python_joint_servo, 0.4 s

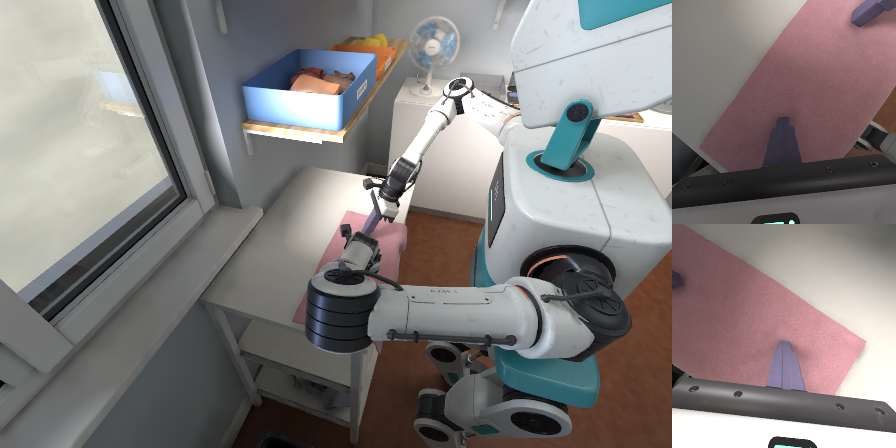R joints 96 53 -123 123 -124 50 57, 449 -187 799, 36 17 -92, 44 -90 0, 0. L joints 101 25 -124 112 -110 45 51, 442 42 799, 25 -24 -94, -70 -71 0, 0. Torso joints 331. Base. Camera 254 578 1545, 27 -70 -66, -94 -34 -2
right.servo_j([1.684, 0.933, -2.140, 2.139, -2.164, 0.869, 0.992])
right.gripper.move(0.000)
left.servo_j([1.758, 0.436, -2.171, 1.957, -1.924, 0.783, 0.897])
left.gripper.move(0.000)
torso.move(0.331)
base.move(0.000, 0.000, 0.000)

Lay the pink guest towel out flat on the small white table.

right.servo_j([1.677, 0.891, -2.121, 2.042, -2.098, 0.840, 0.926])
left.servo_j([1.745, 0.426, -2.161, 1.859, -1.847, 0.763, 0.783])
